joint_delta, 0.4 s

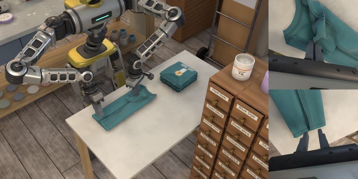R joints 80 64 -108 132 -133 67 -13, 368 -224 68, 34 1 -94, 94 3 34, 28. L joints 92 12 -122 107 -98 60 -63, 337 22 29, 0 0 -100, 36 -93 0, 2. Torso joints 431. Base. Camera 1236 -658 1139, -58 43 -70, 62 79 -2

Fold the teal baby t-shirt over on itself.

L499496500515491502521501
